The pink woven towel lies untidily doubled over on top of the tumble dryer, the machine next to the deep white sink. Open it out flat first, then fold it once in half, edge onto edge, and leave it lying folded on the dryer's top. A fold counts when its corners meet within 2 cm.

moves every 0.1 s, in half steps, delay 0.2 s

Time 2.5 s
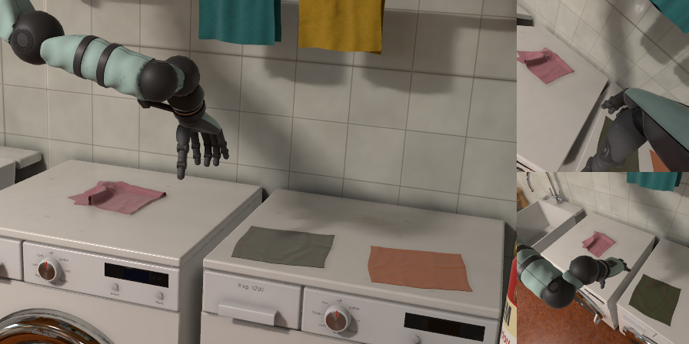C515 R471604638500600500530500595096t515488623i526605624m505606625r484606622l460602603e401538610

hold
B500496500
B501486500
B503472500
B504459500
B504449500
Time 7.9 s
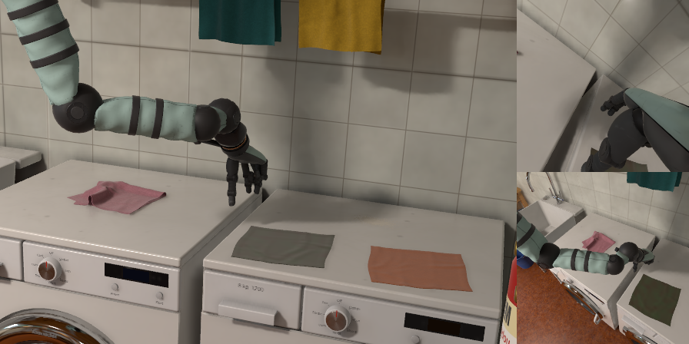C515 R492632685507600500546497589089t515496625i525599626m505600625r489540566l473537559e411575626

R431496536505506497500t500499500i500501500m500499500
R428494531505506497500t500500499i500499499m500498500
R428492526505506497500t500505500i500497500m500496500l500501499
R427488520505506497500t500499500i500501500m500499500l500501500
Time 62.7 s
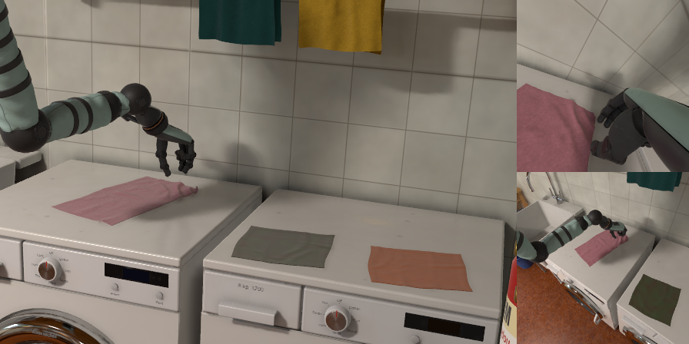C515 R454632726507600506574491567031t515523624i523570625m505570625r489540566l473538560e386588635

R511506517501520497500i500499500m500498500r500500499l500500499
R513508525503530496500t500507499i500497499m500496499r500500497l500500497
R513508525503532496500t500501500i500498500m500499500r500500499l500500499
R517508523502532495500t500503500i500496500m500496500r500500501l500500501
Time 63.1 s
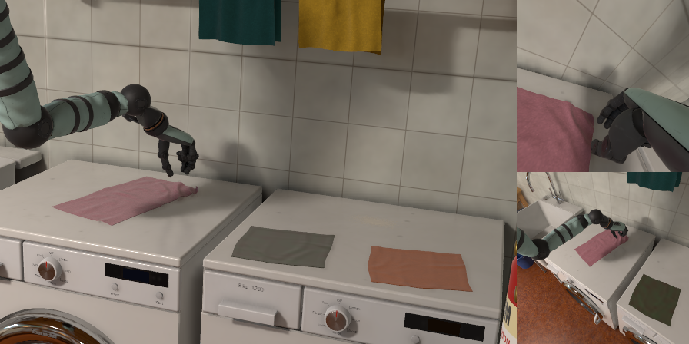C515 R456633729509599506582489556026t515527624i522568625m505567625r489540565l473538559e387585641

R516506526502532495500t500502501m500497501
R515508524502532495500t500506500i500496500m500494500
R515508524502530495500t500503500i500496500m500496500
R514516522500528496500t500504500i500496500m500495500
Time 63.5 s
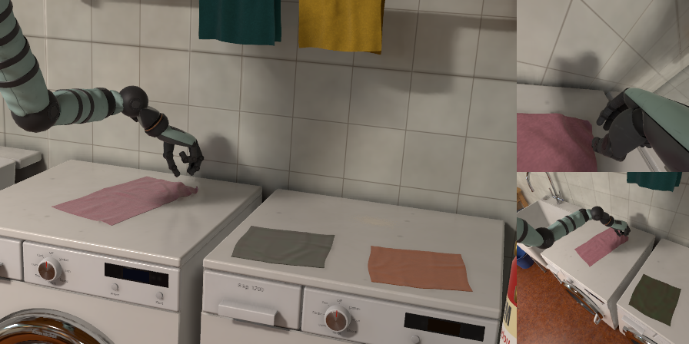C515 R460635735514599505594485532016t515532624i522563625m505562625r489540566l473538560e388578654

R512526519501524497500t500503500i500496500m500496500
R506536512501516497500t500503500i500496500m500496500
R502542504t500504500i500496500m500495500
R500538500t500504500i500496500m500496500
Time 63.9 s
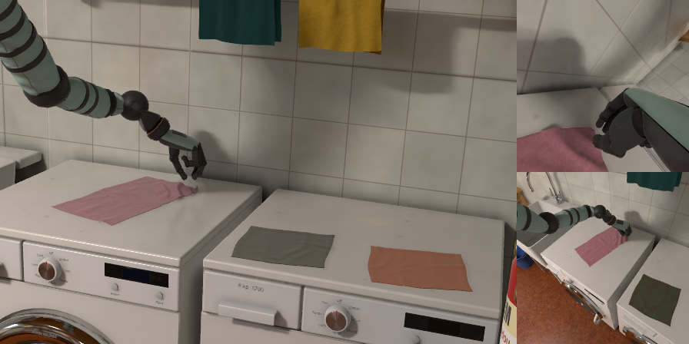C515 R462640738517598503597483517008t515535624i521559625m505558625r489540566l473538560e390568667

R501530497t500504500i500496500m500495500
R500518500t500504500i500495500m500496500
R500508500t500504500i500495500m500495500
Rt500503501i500495500m500495500
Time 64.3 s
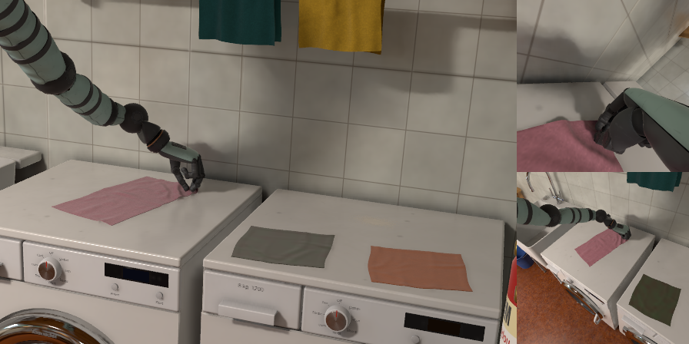C515 R462646739517598503597482517000t515541624i521553625m505551625r489540566l473538560e392563671

Rt500503501i499494499
Rt500505500
Ri500497499m500499499
R500508496497500504500t501503499i500499499m500500499
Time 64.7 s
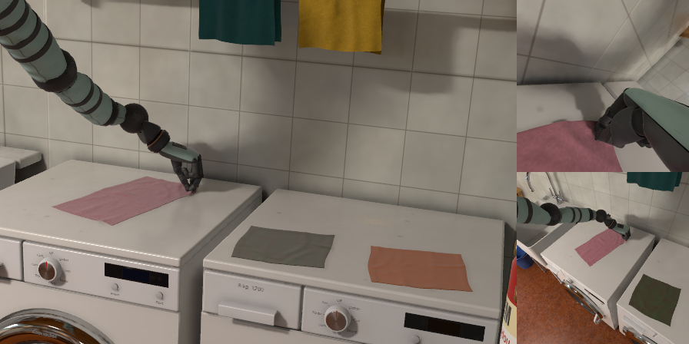C515 R463646739517598504597482517000t514542625i521551626m505549626r489540566l473538560e392563671

R504508495497500508500t501504499i500497499m500499499
R506508495497500508500t501499499i500502500m500502499
R504508495497500508500t501502499i500499499m500499499
R504508495t501500499i500505501m500503500
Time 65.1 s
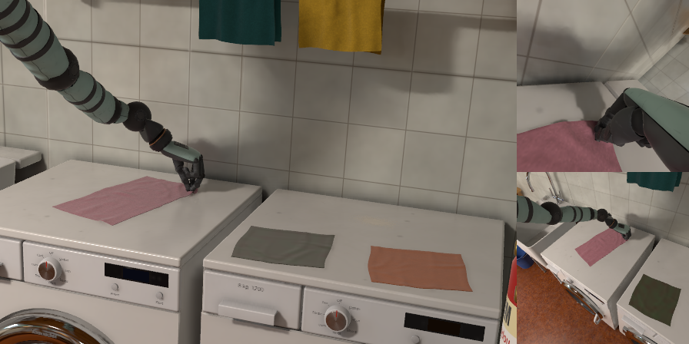C515 R463646739513599503598486517000t514541626i521551626m505550626r489540566l473538560e394561672

R506506495498500505500t501502499i500503501m500501500
R504506495t501499498i500504500m500504500
R505506497499500503500t501501499i500503501m500500499
R504506498499498503500t501497499i500502499m500503500
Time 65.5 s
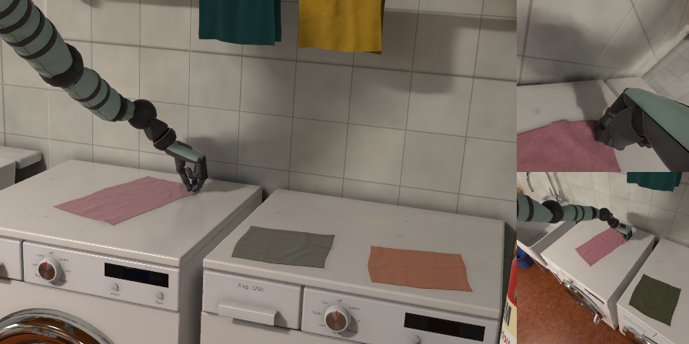C515 R464646739509600502598491517000t515541624i521552626m505552625r489540566l473538560e396559673

R505504497499498503500m500501500
R505504497499500503500t501494500i501506500m500505501
R506504499499500503500t501490500i501508500m500507500
Rt501486500i501510500m500511500
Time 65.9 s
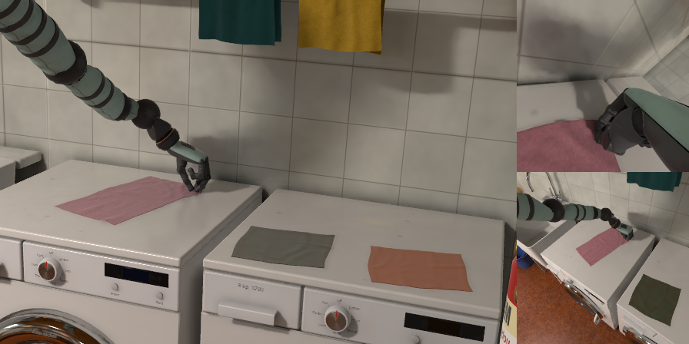C515 R465647739507600501598493518001t515538623i521555625m505555625r489540566l473538560e398557674

Rt501483500i501512499m500514500
Rt500483500i501510500m500510500
Rt500486501m500504500
Ri500502500
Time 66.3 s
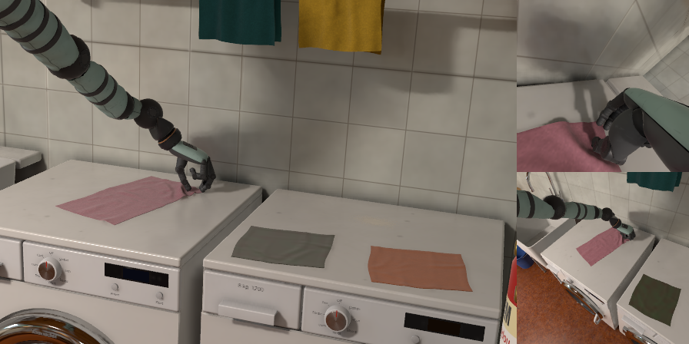C515 R466647739507600501598493517032t516522622i522569625m505570625r489540566l473538560e399556675

Rt499499502i500499500
Rt499508500i500497499m500498499r500500498l500500498
Rt499502501i500500501m500500501r500500499l500500499
R497506495t500504501m500500501r500500501
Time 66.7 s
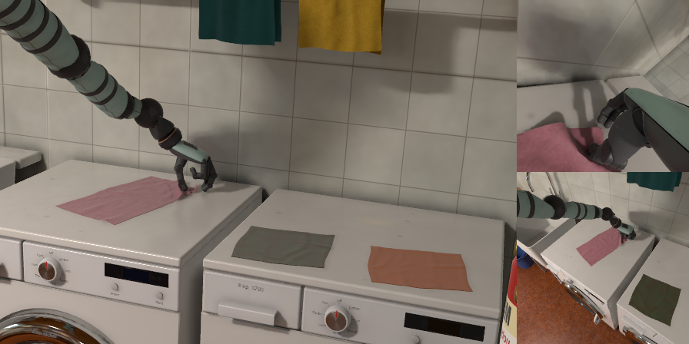C515 R466646740506600501598494518031t515522623i522568625m505569625r489540565l473538559e399556675

Rt500501501i500499500m500499500r500500501
Rt500507499i500495498m500495498r500500498l500500499
Rt500502501i500500499m500501500r500499500l500500501
Rt500501501r500500501
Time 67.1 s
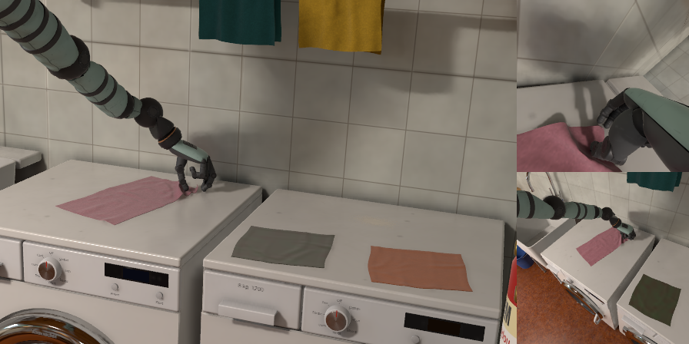C515 R466646740506600501598494518028t515524624i522567625m505567625r489540566l473538559e399556675

Ri500503501m500503501
Rt500498500
R497506495
R497492495
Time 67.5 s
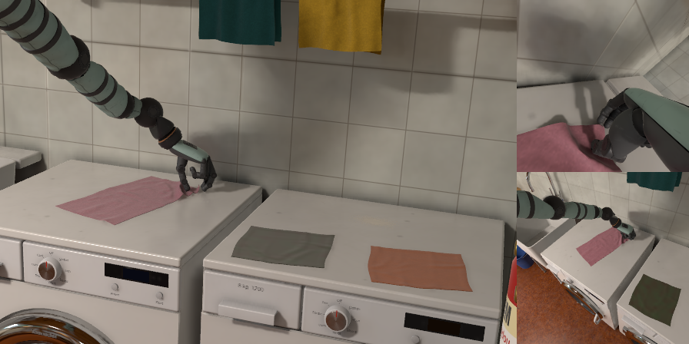C515 R466646740506600501598494518029t515526624i522569625m505569625r489540567l473538560e399556675

R498474496
R495460494500496500500
R491454491500492500500i500501500m500501500
R483468480499482498500
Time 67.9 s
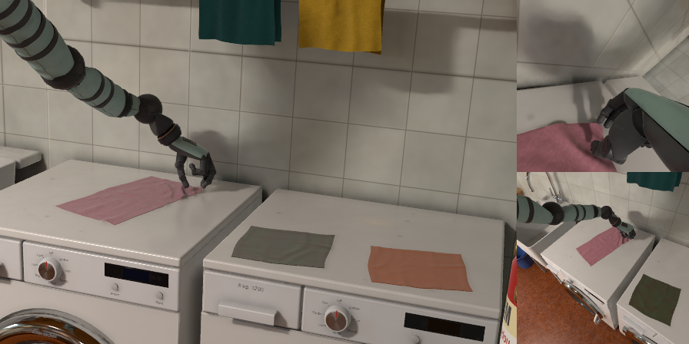C515 R466641739506600502598493519030t515524624i522569625m505569625r489540567l473538560e396564669

R476478476501472497500
R472488467502466499500
R469490467500464500500t500499500
R468490465499464498500i500501500
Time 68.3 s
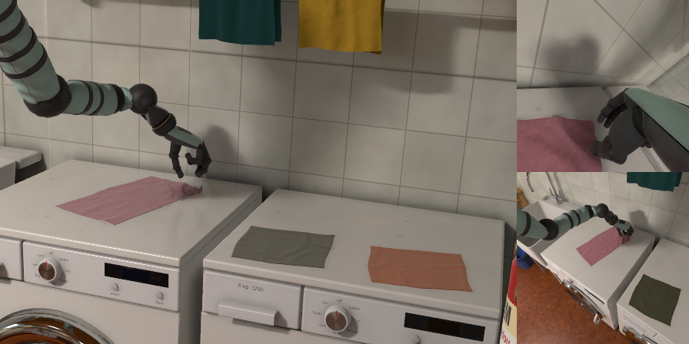C515 R460635733507600503591492540031t515524624i523570625m505570625r489540567l473538560e390578654

R467490467502464499500
R469490467502464499500m500501500
R469490467502466499500
R478492475502476499500
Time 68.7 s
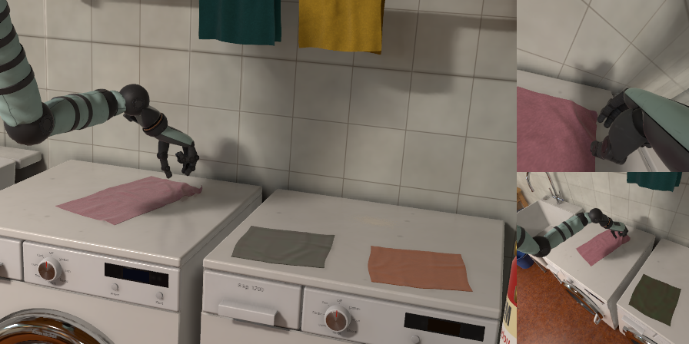C515 R453632725507600505576491564032t515523624i523571625m505571625r489540567l473538560e386587638

hold
R499500503501498502500
hold
hold
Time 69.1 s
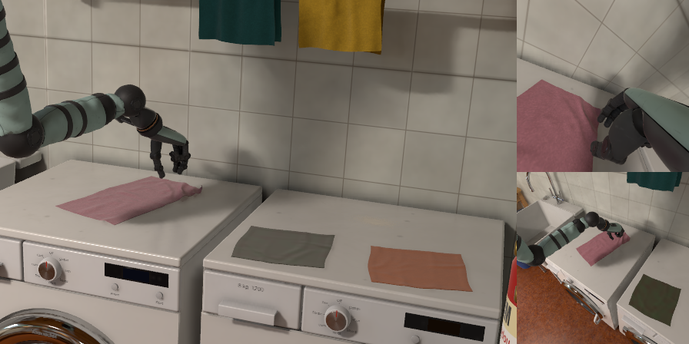C515 R451632723507600506571491569033t515523624i523571625m505571625r489540567l473538560e384590631

R475500477500496500500
R449502454498492501500
R436508443498490501500
R439504448500490500500
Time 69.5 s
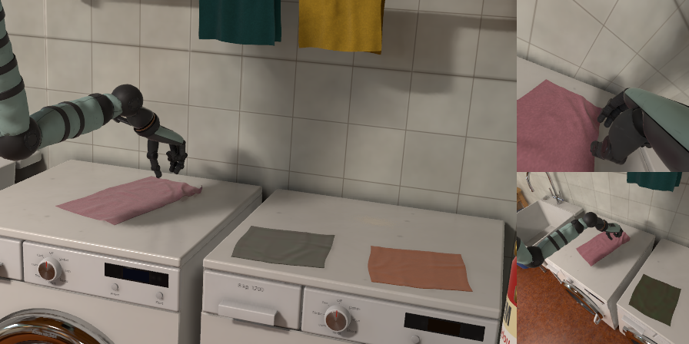C515 R445632718506600506569491572033t515523624i523571625m505571625r489540567l473538560e381592625

R436506446498490501500
R436504446499490503500
R436504446499490503500
R436506443496490502500
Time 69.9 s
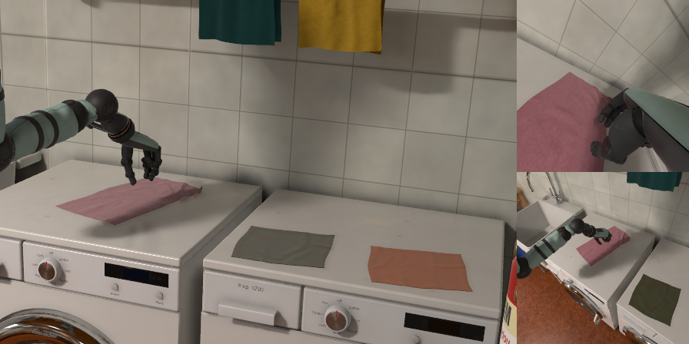C515 R431633706505600506563492577033t515523624i523571625m505571625r489540567l473538560e372594610

R435504444498490501500
R434504442499490503500
R430504439499490503500
R436504446498490501500
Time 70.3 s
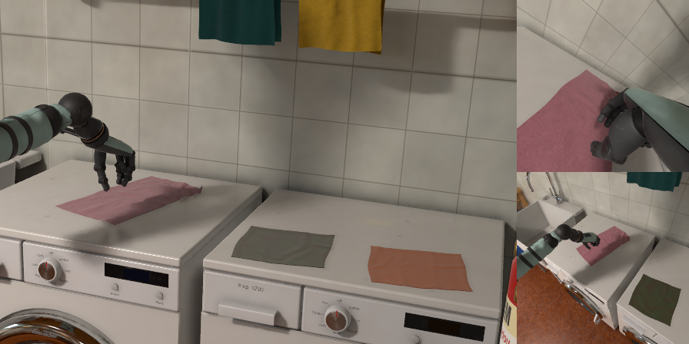C515 R416634693504600505557493582033t515523624i523571625m505571625r489540567l473538560e365594593

R462504466
R489500492
hold
R500500500
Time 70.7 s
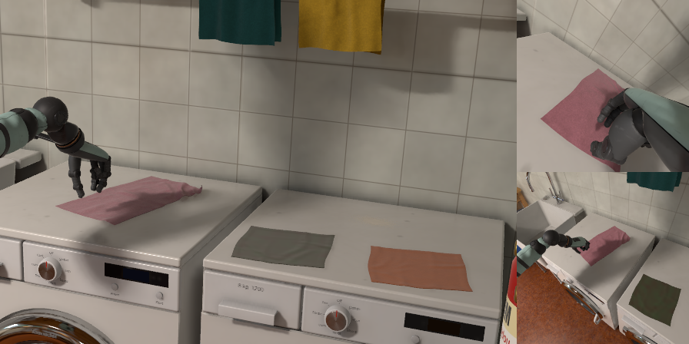C515 R407634685504600505554494584033t515523624i523571625m505571625r489540567l473538560e362592583

hold
hold
R503522505498500501500
R505544509
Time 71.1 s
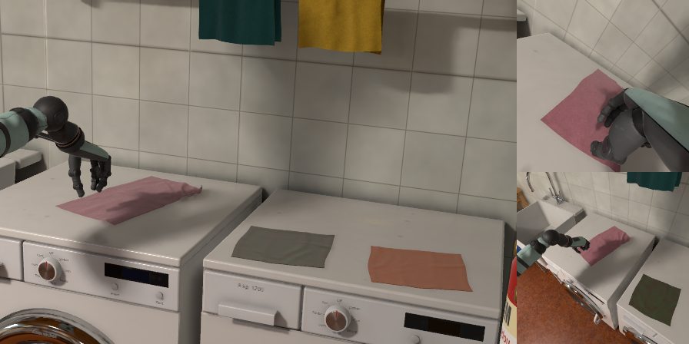C515 R407634685503600505554494584033t515523624i523571625m505571625r489540567l473538560e362592583

R506546511498502501500
R504542507
R503532505501502502500
R500524500
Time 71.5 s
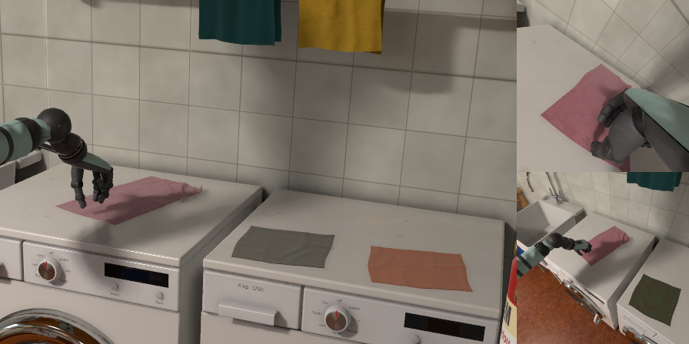C515 R408644687503600503555496584033t515523624i523571625m505571625r489540567l473538560e362593585

R500512500500500500500
R499506498
hold
Rt501500500
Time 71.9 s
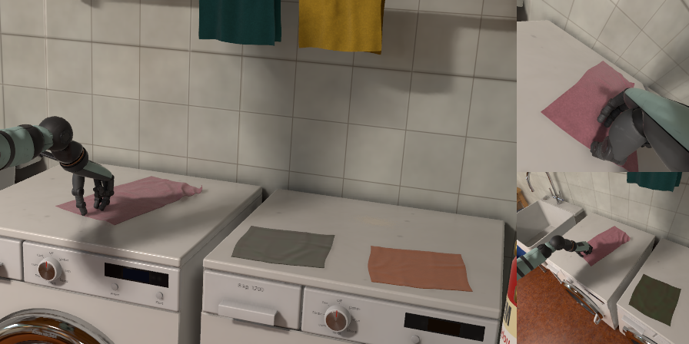C515 R408646688502600503555496583033t514523624i523571625m505571625r489540567l473538560e362593586

Rt501501500i500498500m500498500
Rt501502500i500499500r500500499
Rt501506499i500497499m500497499r500500498l500500499
Rt501511498i500495499m500495498r500500497l500500497
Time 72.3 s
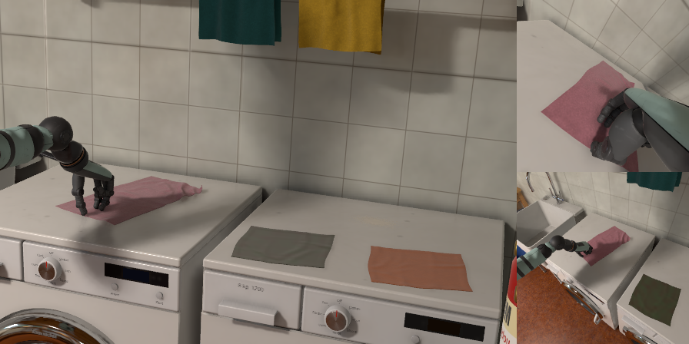C515 R408646687502600503555496583032t515523624i523570625m505570625r489540566l473538560e362593586

Rt501511498r500500497
Ri500496500r500500497
Rt500505500i500497500m500497500r500500497l500500498
Rt500503500r500500497l500500498
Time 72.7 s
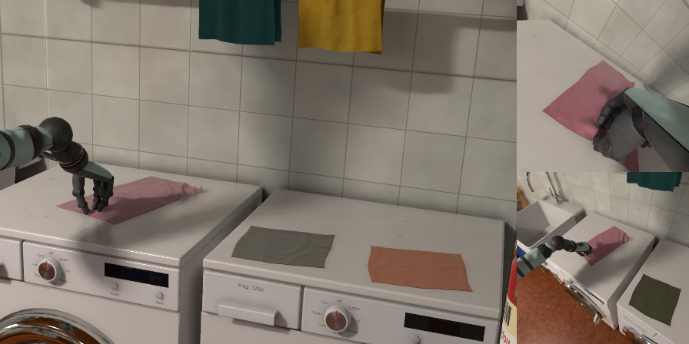C515 R408647687502600503555496583015t516535622i522565625m505565624r489540562l473538557e362593586

Rt500503500i500497500m500497500r500500497l500500498
Rt500503499i500496499m500497499r500501497l500500498
Rt500503499m500497499r500501497l500501498
Rm500497500l500501498
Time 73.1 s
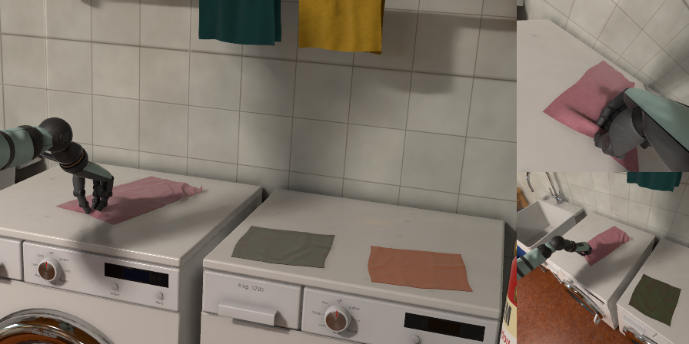C515 R408647687502600503555496583009t516538622i522562624m505562623r489540559l473538554e362593586

R500500500i500498500r500501498l500501498
Rt500502500l500501498
Rm500499500r500501499
Rt500503500i500497500m500498500l500501499
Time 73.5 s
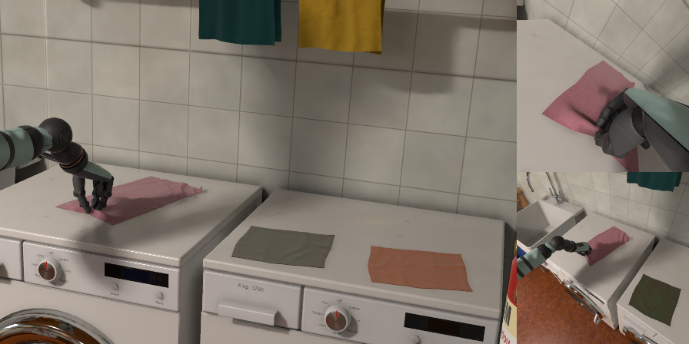C515 R408647687502600503555496583005t516539621i522560624m505559624r488542556l473539552e362593586

Rr500501500
Rt500504499i500497499m500498499
R501494502i500496499m500497499
R502478504t500503499
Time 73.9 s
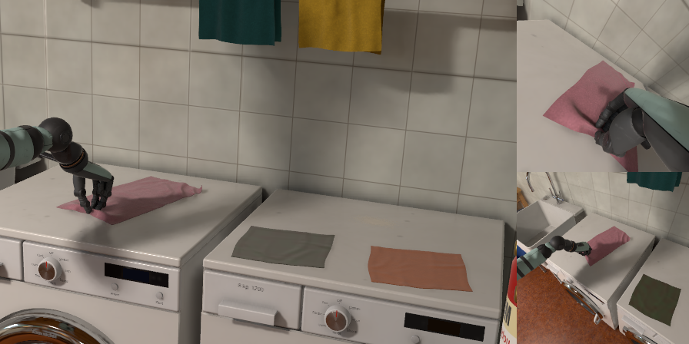C515 R408647687502600503555496583000t516542621i521557624m505557623r488543556l472540551e362593586

R505464506
R507458510m500499500
R511454517i500498500
R516450526
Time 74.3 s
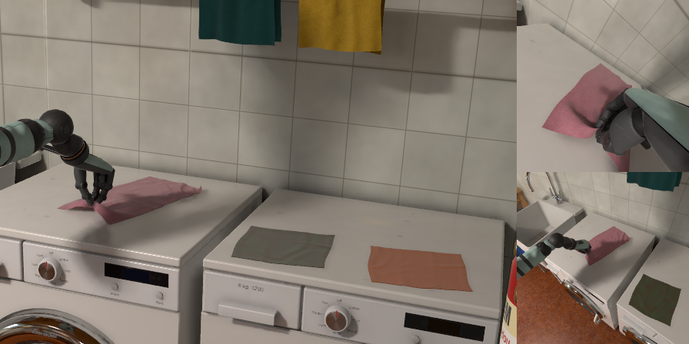C515 R410639689502600503555496583000t515543621i521557624m505555623r488543556l472540551e363593587

R523448535t501502500m500499500
R528448544t501503500i500498499
R533450550m500499500
R539456557t501503499i500497499m500498500
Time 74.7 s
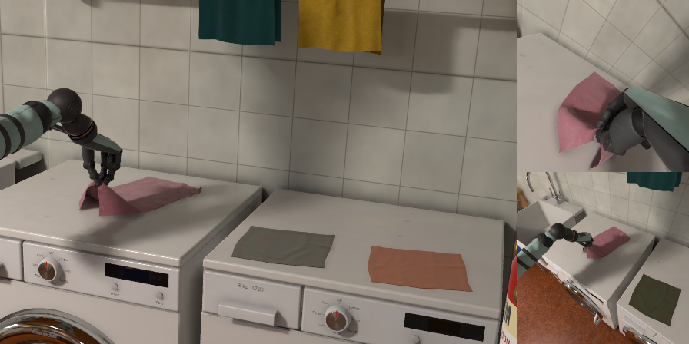C515 R414629696502600504555496583000t515543622i521556624m505555623r488543556l472540551e367594597

R543464565
R548472570t501503499i500496499
R550482573
R551494575
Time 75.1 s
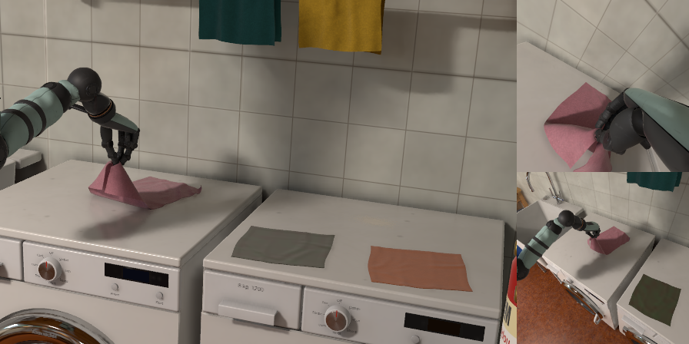C515 R423620710502600503555496583000t516543622i521556624m505554624r488543556l472540551e374594616

R551506575m500498499
R549516572t501504499
R544526567i500496499
R540536563
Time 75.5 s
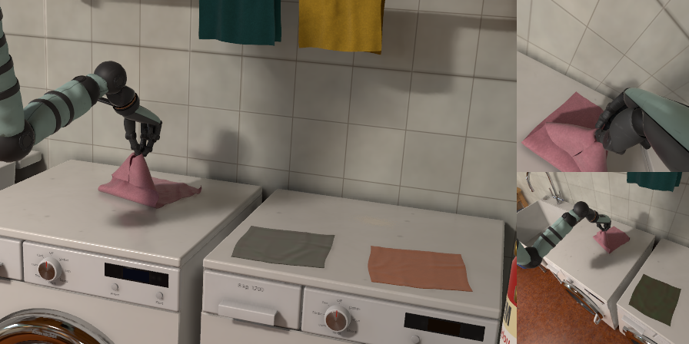C515 R434621727502600503555497583000t516543622i521556625m505554624r488543556l472540551e382590631

R535542554
R528544544t501505498
R522542534
R517538525
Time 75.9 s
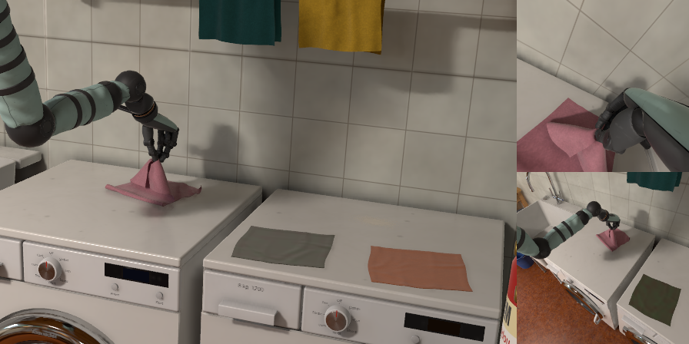C515 R442630739502600503555497584000t516543622i521556625m505554624r488543556l472540551e389585642

R514532522
R510526520
R507518514
R505508504
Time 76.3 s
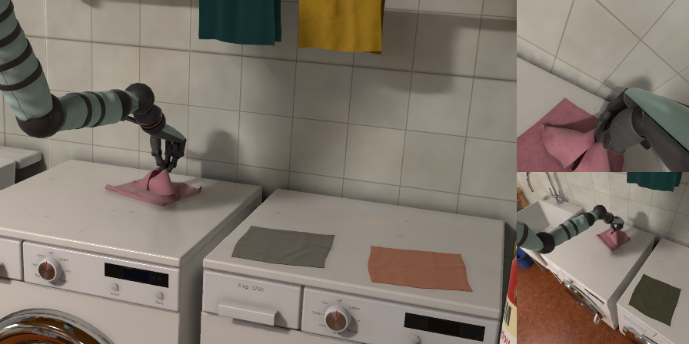C515 R446637745502600503555496584000t516543622i521556625m505554624r488543556l472540551e392582647

hold
hold
hold
hold
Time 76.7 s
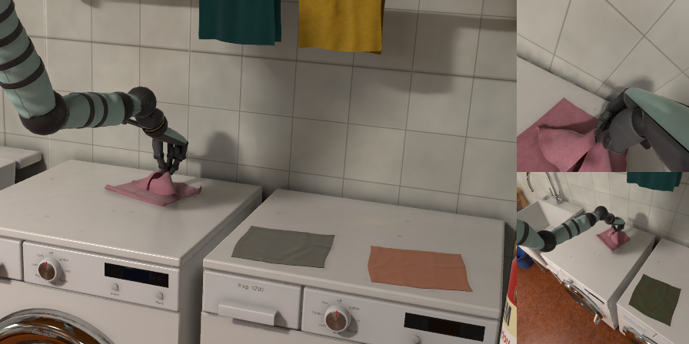C515 R446638745502600503555496583000t516543622i521556625m505554624r488543556l472540551e393581647

R496514502505498497500
R495528503510494493500
R491534500510492493500
R495528503511494494500
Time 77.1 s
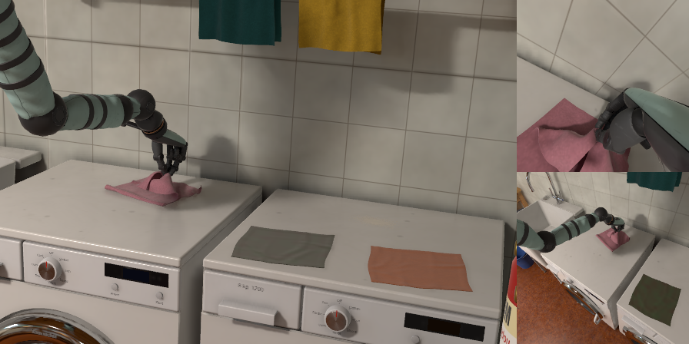C515 R446641746504600507553492584000t516543622i521556625m505554624r488543556l472540551e392582646

R497516504507496496500
hold
R500500500502500499500
hold
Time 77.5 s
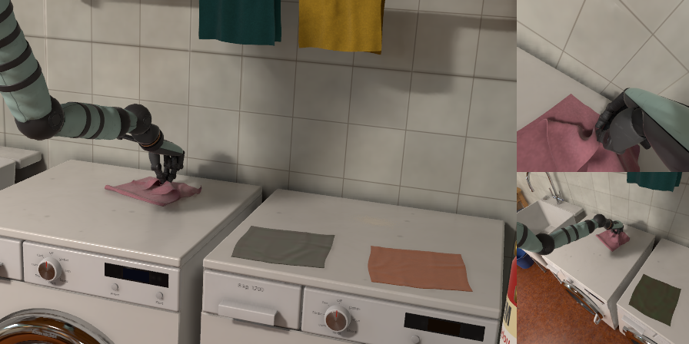C515 R445645746507599512550486586000t516543622i521556625m505554624r488543556l472540551e391583644

hold
hold
Rt500503499
Ri500497499m500499500
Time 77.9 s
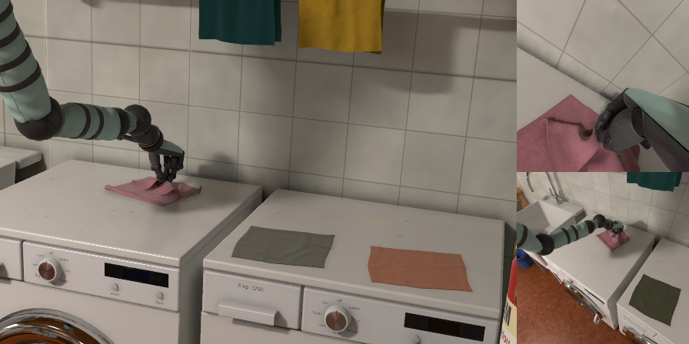C515 R445645746507599512550486585000t516543622i521556625m505554624r488543556l472540551e391583644

Rt500502500
Rt500499501i500499500m500501501r500499503l500499503
Rt500493502i500503500m500505501r500497507l500499505
Rt500490502i500505500m500507501r500498506l501498508
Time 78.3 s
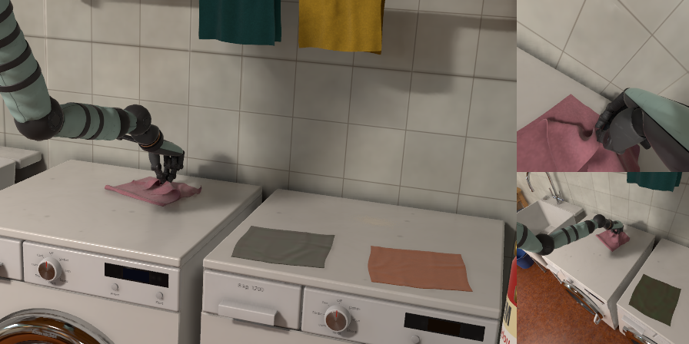C515 R445645746507599512550486585000t515542623i521556625m505555624r488542558l472539552e391583644

Rt500489502i501506501r500499506
Rt499491501i500503501r500500504
Rt499496500i500501500
Rt500500499
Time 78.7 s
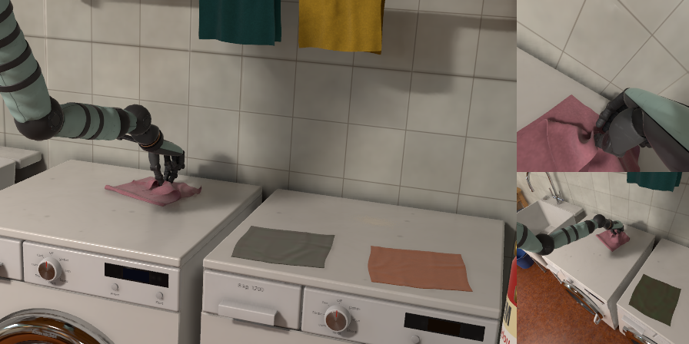C515 R445645746507599512550486585015t515531625i522562626m505561625r489540565l473538559e391583644

Rt500500499i500502500m500502500
Rt500499500i500503500m500503500
Rt500498500i500503500m500503500
Rt500497500i500503500m500504500
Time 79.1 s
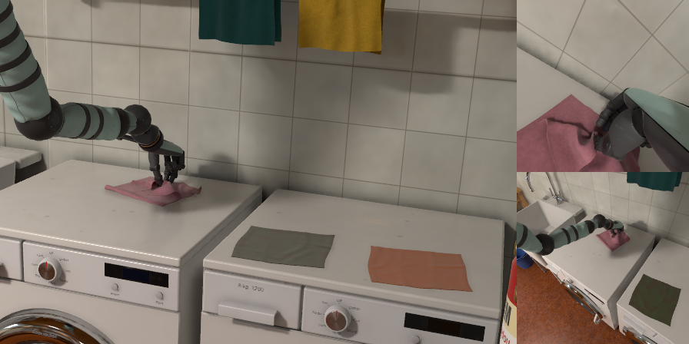C515 R445645746507599512550486585017t515530624i522563625m505563625r489540566l473538559e391583644

hold
Ri500502500
R500494500t500498500i500502500m500501500
R500480500m500501500
